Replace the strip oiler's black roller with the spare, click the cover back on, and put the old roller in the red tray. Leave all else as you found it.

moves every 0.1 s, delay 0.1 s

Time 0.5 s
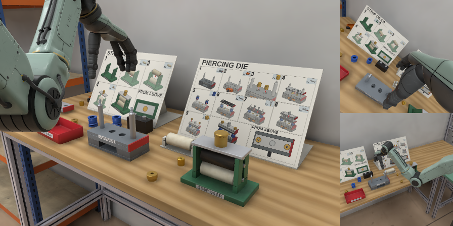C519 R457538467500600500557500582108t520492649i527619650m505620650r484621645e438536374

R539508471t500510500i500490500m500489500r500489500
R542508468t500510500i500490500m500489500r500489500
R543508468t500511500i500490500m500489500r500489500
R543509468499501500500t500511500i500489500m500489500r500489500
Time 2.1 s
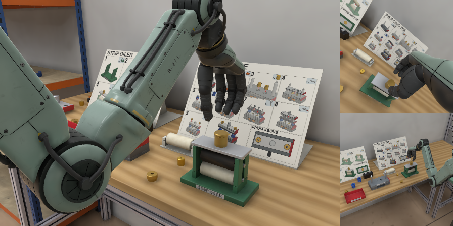C519 R529553413499600500560500580045t519524649i527588650m505589650r484589645e465549340

R508502493
R505501497
hold
R501500500
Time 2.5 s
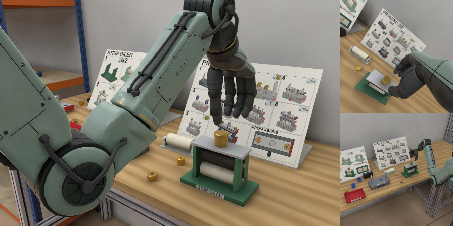C519 R533554411500600500560500580045t519524649i527588650m505589650r484589645e467548339

hold
hold
R499501500
R498507504
R498513509
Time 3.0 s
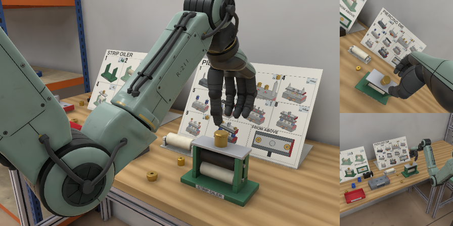C519 R533554411500600500560500580045t519524649i527588650m505588650r484589645e467548339

R497517509
R498519508
R499518505
R499516501
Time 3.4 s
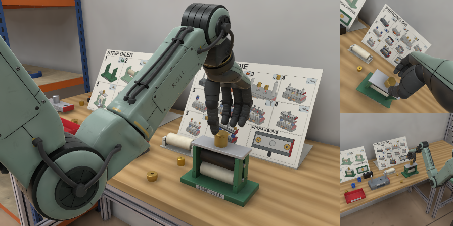C519 R532562415500600500560500580045t519524649i527588650m505588650r484589645e464550338

R499514500
R500514500
R500513500
R500512500
